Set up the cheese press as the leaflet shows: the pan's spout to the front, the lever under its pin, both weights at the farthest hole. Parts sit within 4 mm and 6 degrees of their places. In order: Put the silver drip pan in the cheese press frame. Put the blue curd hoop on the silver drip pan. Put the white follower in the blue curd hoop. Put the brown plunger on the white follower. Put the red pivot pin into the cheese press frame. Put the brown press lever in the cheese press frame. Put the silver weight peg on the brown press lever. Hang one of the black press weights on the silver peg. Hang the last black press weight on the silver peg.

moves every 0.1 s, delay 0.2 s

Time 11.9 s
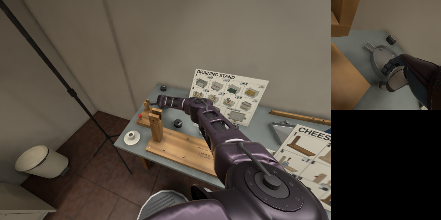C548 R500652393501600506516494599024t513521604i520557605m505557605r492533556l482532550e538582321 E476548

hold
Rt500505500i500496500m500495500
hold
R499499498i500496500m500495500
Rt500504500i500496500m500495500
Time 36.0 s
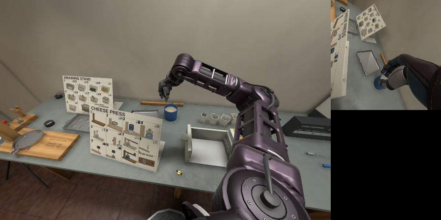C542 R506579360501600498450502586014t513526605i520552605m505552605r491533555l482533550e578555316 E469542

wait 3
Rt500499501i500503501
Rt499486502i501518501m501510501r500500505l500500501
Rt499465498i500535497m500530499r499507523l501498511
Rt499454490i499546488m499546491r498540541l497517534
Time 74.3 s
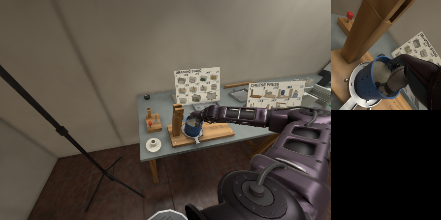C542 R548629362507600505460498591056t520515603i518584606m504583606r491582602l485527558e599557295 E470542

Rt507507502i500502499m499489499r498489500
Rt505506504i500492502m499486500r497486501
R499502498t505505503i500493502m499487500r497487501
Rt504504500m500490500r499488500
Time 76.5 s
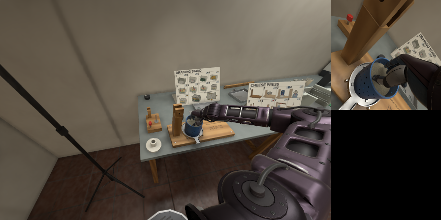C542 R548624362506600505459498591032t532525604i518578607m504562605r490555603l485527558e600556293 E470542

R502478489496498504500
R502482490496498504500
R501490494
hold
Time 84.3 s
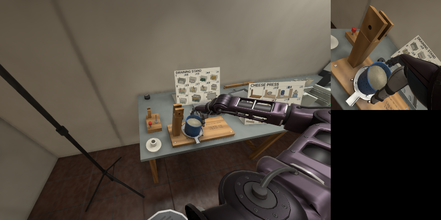C542 R548614357501600499457501590081t513493604i520586605m506586605r492533556l482533550e603552287 E470542

R487500460500496500500t500505501i500499500m500498500
R482501458499495500500t501515501i500494501m500493500r500501498l500500498
R474503461499495499500t500505500i500498500m500498500r499500500l500500499
R467505467498495499500t501511500i500496500m500495500r500500498l500500499
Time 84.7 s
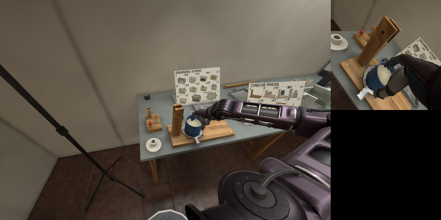C542 R544614343501600499452501588059t512504605i520575606m506577605r492534555l482533550e606549282 E470542

R459509474498494499500t500494499i500503499m500501500r500500501l500500501
R454511480498493499500
R452512483498493499500
R452511485498494499500
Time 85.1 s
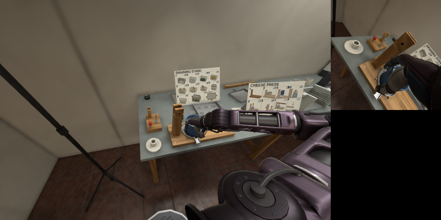C542 R533617333502600497447503585053t513508605i520574605m506574605r492534555l482533549e603553289 E470542

R453512489498495499500
R453513494499496500500e466523538
R455515503500496500500
R455516510502497501500
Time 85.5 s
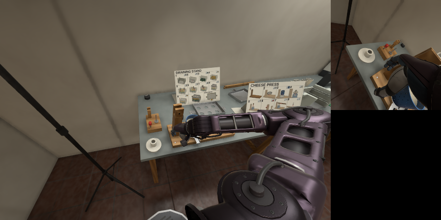C542 R515621328504600495440506580060t513503604i520576605m506575605r492534556l482533550e592562303 E470542

R456518516502498501500
R457519519502498502500
R460521520
R465524519502499501500
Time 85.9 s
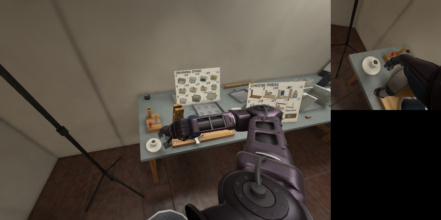C542 R499628332503600497438505578060t513503604i520576605m506575605r492534556l482533550e577571314 E470542

R473527517502499501500e473515511
R481527514
R490521510
R495515505
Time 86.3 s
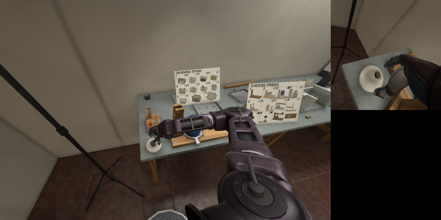C542 R486637339502600498436503577060t513503604i520576605m506575605r492534556l482533550e566577319 E470542

R498508502
hold
hold
hold
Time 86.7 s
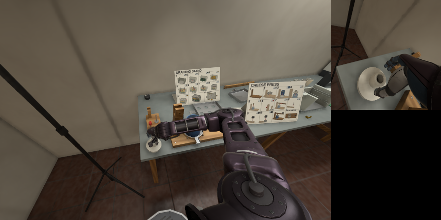C542 R484642342501600499436502577060t513503604i520576605m506575605r492534556l482533550e564579319 E470542

R500503499
R500507498
R500512498
R500515498
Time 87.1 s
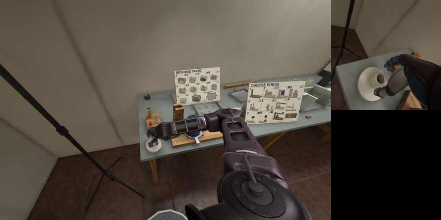C542 R484644341501600499436502577060t513503604i520576605m506575605r492534556l482533550e564579319 E470542

R500514499
R500511498500500501500
hold
R500502499
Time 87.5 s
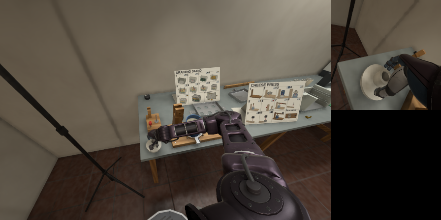C542 R484649341501600499436502577060t513503604i520576605m506575605r492534556l482533550e563582318 E470542

hold
R499500499
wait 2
Rt500508500i500493500m500494500
Rt500514500i500487500m500488500
Rt500513500i500487500m500488500
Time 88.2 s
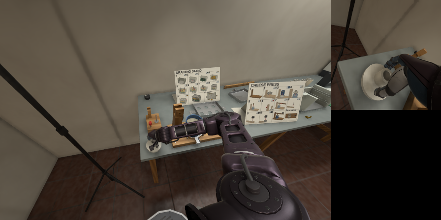C542 R484649341500600499436501577057t513505604i520574605m506574605r492534556l482533550e563582318 E470542

Rt500511500i500488500m500488500
Rt500501500i500498500m500498500
Rt501509498i499497499m499496498r500500499l500500499
Rt502524493i499491498m499490496r500500497l501500498
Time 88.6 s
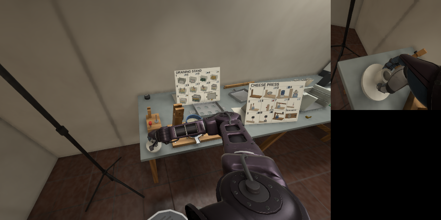C542 R484649341500600499436501577033t513516605i520561605m506562606r492534556l482533550e563582318 E470542

Rt504536485i498483495m499483493
Rt503534486l501500498
Rt503535485i498480494m500479492r500500498l500500498
Rr500500498
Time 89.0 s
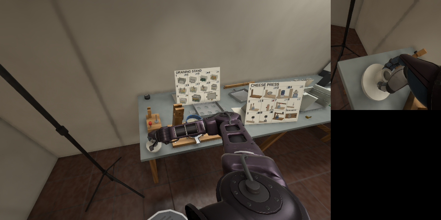C542 R484649341500600499436501577029t514520604i520561605m505562605r492534553l483533548e563582318 E470542

Rr500500498l500500498
Rm499480493r500500498
Rt502534485i498483495m499481493r500500498l501501498
Rt502533486m499482493r500500498
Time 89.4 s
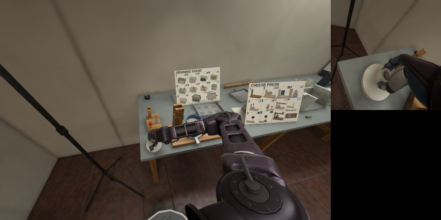C542 R484649341500600499436501577029t513519604i520560605m505561605r492534550l483533545e563582318 E470542

Rt502531488i498484496m499483494r500501498l500501498
R500497499t502530489i498485496
R500493499t502529489m500484494
R501485498t502528490i498486496r499501499l500501499
R501477496t501527490m500485494
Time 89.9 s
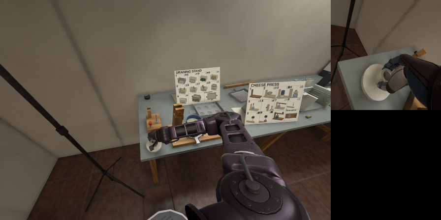C542 R485649341500600499436501577029t513519604i520560605m504561605r492534548l482534543e564582318 E470542

R505469493t501527491m500485495
R511465490500501499500i498487497r500501499
R519464486
R526467483499502499500
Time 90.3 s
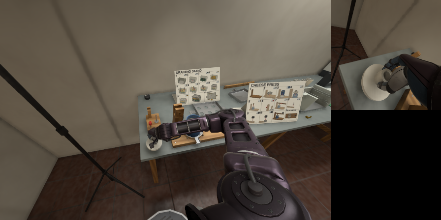C542 R488637339501600499437502577030t512519604i520560605m505561605r491536547l482535543e568577318 E470542

R531469480499502499500t502527491
R534470478499503499500
R536472480499503499500
R540474484499503499500
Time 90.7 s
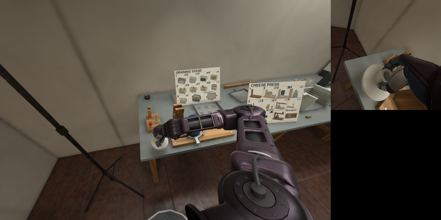C542 R499625332501600498439502579030t512519604i520560605m505561605r492536547l482535542e579569314 E470542

R543478491499503499500
R545480497500504499500
R547482503501505500500
R547484507501506500500
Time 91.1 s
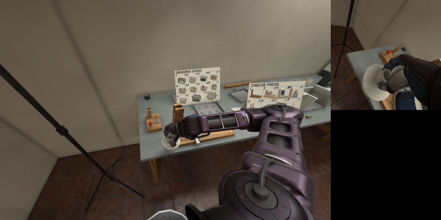C542 R516617329502600498443503582029t512519604i520560605m505561605r492536547l482535542e593560302 E470542

R547485512501506501500
R545486516501505501500
R542489522501505500500
R537493529501505500500
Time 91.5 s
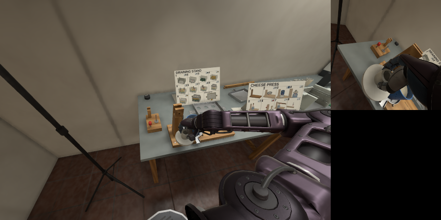C542 R531612333501600499448502585029t512519604i520560605m505561605r492536547l482535542e604552286 E470542

R530497538500505500500
R524500544500504500500
R518501546500504500500
R513502544501503499500
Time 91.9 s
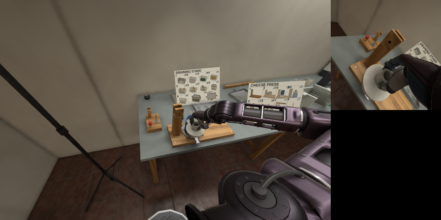C542 R545611348500600499454501589029t512519604i520559605m505561605r492536547l482535542e605549283 E470542

R509504538501503499500
R505507530
R501507522
R498505514
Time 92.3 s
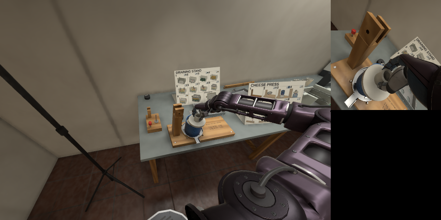C542 R549612361501600499456501590029t512519604i520559605m505561605r492536547l482535542e602552290 E470542

R497503507
hold
hold
hold
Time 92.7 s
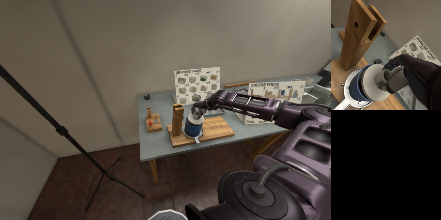C542 R548614365501600499457501590029t512519604i520559605m505561605r492536547l482535542e600554293 E470542

hold
R498500498
R497502498501500501500
R496503498
R496504498501500501500
R496505498
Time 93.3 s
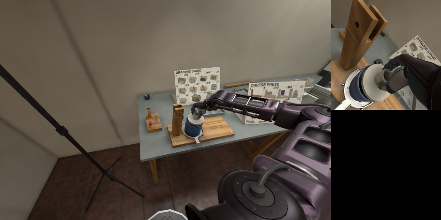C542 R548615365500600500457500590029t512519604i520559605m505561605r492536547l482535542e600554292 E470542

R498506498
R499506499
R500506499
R499506499
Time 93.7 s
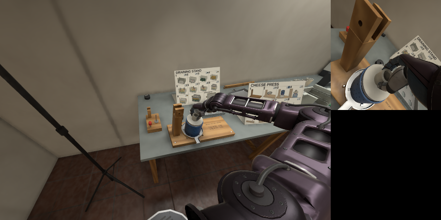C542 R547617364500600500457499590029t512519604i520559605m505561605r492536547l482535542e600555293 E470542

R499506499
R498506499
R499505499
R499505499
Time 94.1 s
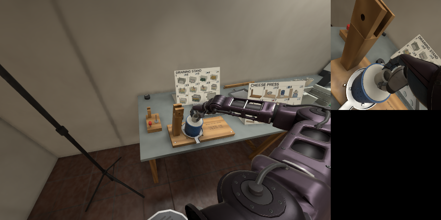C542 R547620364500600500457500590029t512519604i520559605m505561605r492536547l482535542e600555293 E470542

R500506499t503528491i499486496
R499506500
R499506500
R499506500
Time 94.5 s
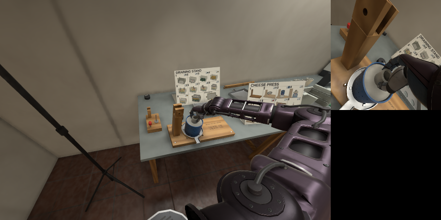C542 R547622364500600500457499590029t512519604i520559605m505561605r492536547l482535542e599556294 E470542

R499506499
R499499499t503527491i498487496
hold
hold
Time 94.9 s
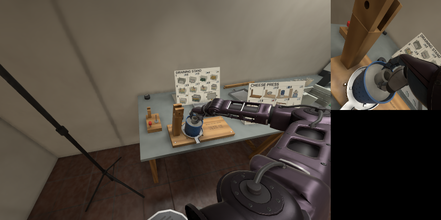C542 R547624365500600501457499590029t512519604i521559605m505561605r492536547l482535542e599556295 E470542

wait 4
R499500500t503528490
R498500501
R498501503
R498501504
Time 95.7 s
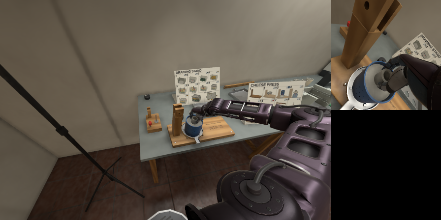C542 R547623365500600500457500590029t513519604i521559605m505561605r492536547l482535542e599556295 E470542

hold
R499501502t503531488i497486496m499484494
hold
Ri498485496
